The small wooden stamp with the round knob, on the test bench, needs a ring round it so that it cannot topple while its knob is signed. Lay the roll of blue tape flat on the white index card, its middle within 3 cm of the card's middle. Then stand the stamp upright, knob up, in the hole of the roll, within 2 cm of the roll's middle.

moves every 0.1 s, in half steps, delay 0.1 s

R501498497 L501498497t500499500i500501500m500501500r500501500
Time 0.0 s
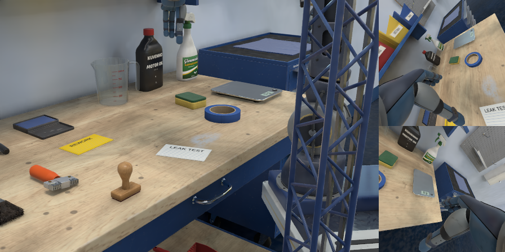C519 R587551589500600500488500599081t513490603i518589604m503590605r489590602e638490497 L490539532500600500512500401081t513510603i518411604m503411605r489410602e569490490

L509508511500504500500t500489501i500512501m500512500r500512500
L523526533500510500500t500488501i500514501r500512500
L536540551500518500500t500486500i500513500m500512500r500511500
L543548563500526500500t500488500i500511500m500512500r500512500
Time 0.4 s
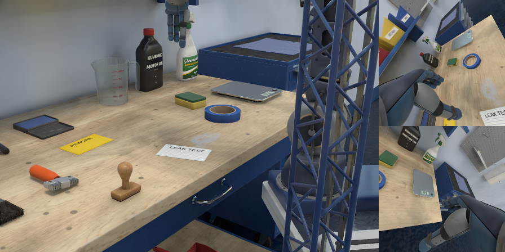C519 R587551589500600500488500599081t513490603i518589604m503590605r489590602e638490497 L493543537500600500507500400065t513500605i518424605m503421605r489421602e570490490

L547554570500530500500t500489500i500505500m500512500r500512500
L548556572500534500500t500494500i500505500m500505500r500505500
L547552570503536501500t500499500i500501500r500504500
L545550566503536501500t500489499i500507500m500502500r500502500
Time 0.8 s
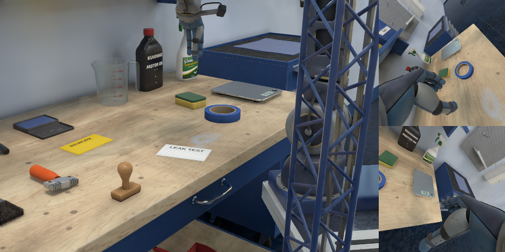C519 R587551589500600500488500599081t513490603i518589604m503590605r489590602e638490497 L503555552500600499483499401044t513488604i518432605m503432605r490432602e567490492

L544550565500536500500t499500500i500501500m500501500
L544550565500536500500t501489498i500507499m500505499
L544550565502536499500t500503500i500499500m500501500
L544550565502534499500
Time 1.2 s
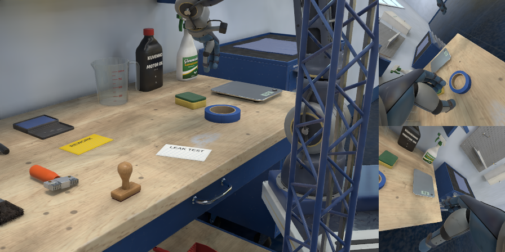C519 R587551589500600500488500599081t513490603i518589604m503590605r489590602e638490497 L513566567500600500457500410033t513481604i518437605m503435605r490434602e560490498

L544550565500534500500
L546552568500536500500
L547554570501534502500
L546556568501532502500
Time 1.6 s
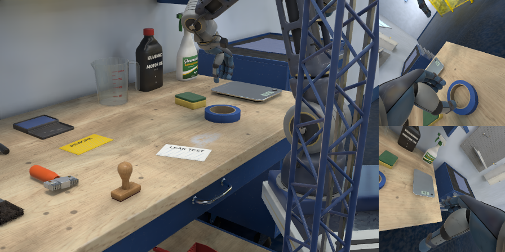C519 R587551589500600500488500599081t513490603i518589604m503590605r489590602e638490497 L523578583500600500434500425039t512486604i518434605m503434605r490434602e551493509

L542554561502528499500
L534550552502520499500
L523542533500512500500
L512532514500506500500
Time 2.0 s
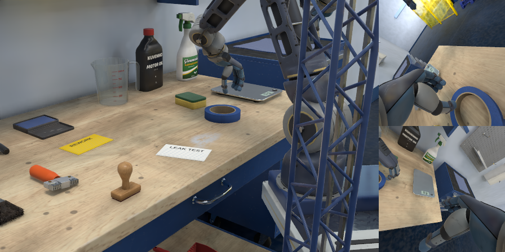C519 R587551589500600500488500599081t513490603i518589604m503590605r489590602e638490497 L531590596500600500421500438039t512486604i518434605m503434605r490434602e544499522

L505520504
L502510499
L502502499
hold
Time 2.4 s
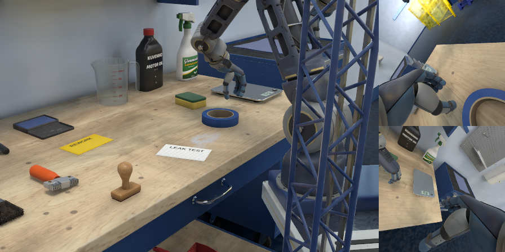C519 R587551589500600500488500599081t513490603i518589604m503590605r489590602e638490497 L532595597500600500420500439039t512486604i518434605m503434605r490434602e542501526

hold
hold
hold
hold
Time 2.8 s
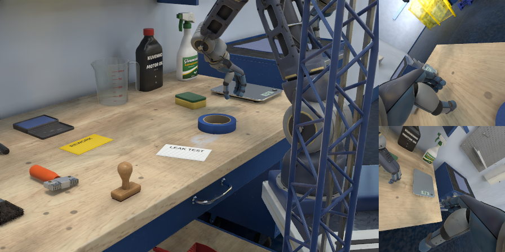C519 R587551589500600500488500599081t513490603i518589604m503590605r489590602e638490497 L532594597500600500420500439039t512486604i518434605m503434605r490434602e542501526

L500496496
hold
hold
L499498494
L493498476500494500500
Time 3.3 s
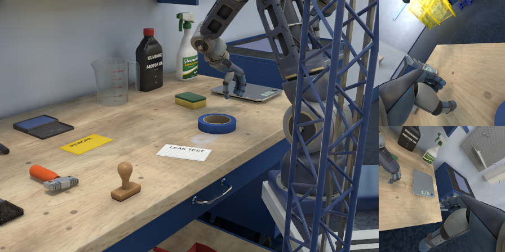C519 R587551589500600500488500599081t513490603i518589604m503590605r489590602e638490497 L532594597500600500420500439039t512486604i518434605m503434605r490434602e542501526

L486498455500486500500
L480498440500478500500
L477500435500474500500
L480500440500476500500
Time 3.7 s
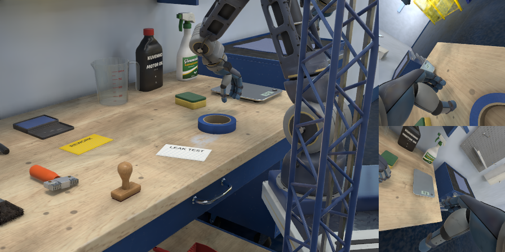C519 R587551589500600500488500599081t513490603i518589604m503590605r489590602e638490497 L528594587500600500429500430039t512486604i518434605m503434605r490434602e544498520

L483498450500480500500
L488498463501488502500
L492500474500494500500
L497500486
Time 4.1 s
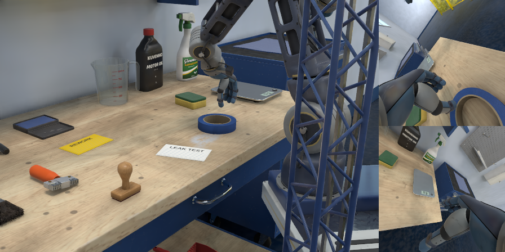C519 R587551589500600500488500599081t513490603i518589604m503590605r489590602e638490497 L525595577500600500438500421039t512486604i518434605m503434605r490434602e547495512

L498500492
hold
hold
hold
L502514499t500496500i500505500m500505500r500505500
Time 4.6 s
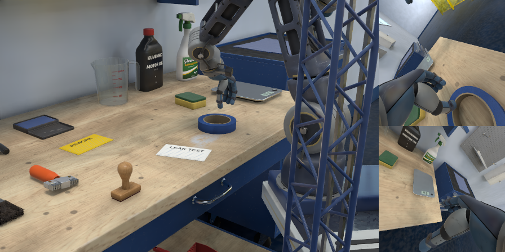C519 R587551589500600500488500599081t513490603i518589604m503590605r489590602e638490497 L524595576500600500438500421039t512486604i518434605m503434605r490434602e547495512

L502532499
L501540497t500496500i500505500m500505500r500505500
L501540497m500501500r500506500
L502534499t501491499i500505499m500502499r500506500
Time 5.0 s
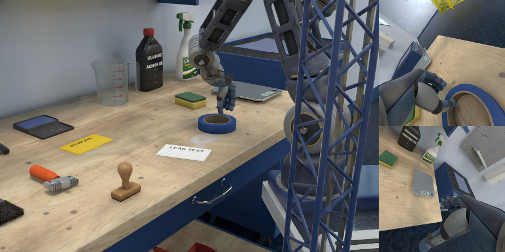C519 R587551589500600500488500599081t513490603i518589604m503590605r489590602e638490497 L524601576500600500438500421031t513483604i518439605m503439605r490439602e544497515

L502524499t500497500i500506500m500505500r500505500
L501512497t500497500r500506500
Lt499498500i500504500m500504500r500505500
Lt500497501i500505500m500505500r500506500
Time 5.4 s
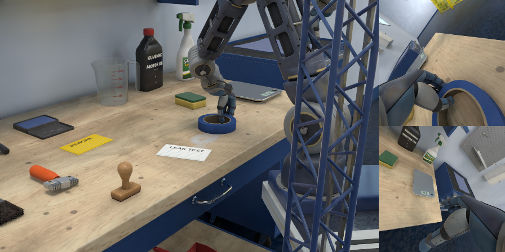C519 R587551589500600500488500599081t513490603i518589604m503590605r489590602e638490497 L525607576500600500438500421021t513478604i518446605m504444605r490447602e540499517

Li500505500m500505500r500506500
Lt500496500i500505500m500505500r500506500
Lt500500499i500500499m500505500r500506500
Lm500505500r500505500
